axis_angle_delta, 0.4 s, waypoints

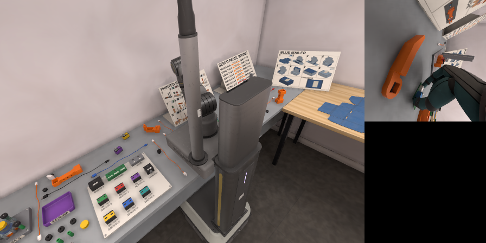R 206 -245 14, -69 -15 -71, 21 -98 0, 17, tips 12 18 104, 13 57 106, 6 37 57. Base. Camera -443 466 785, 66 -43 -62, -62 -78 -11

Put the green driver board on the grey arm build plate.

position: 0.0 0.0 1.3; gripper: 0.2; thumb: 0.0 0.5 -0.1; index: 0.1 -0.5 -0.1; middle: 0.0 0.0 0.0
base: 0.0 0.0 0.0
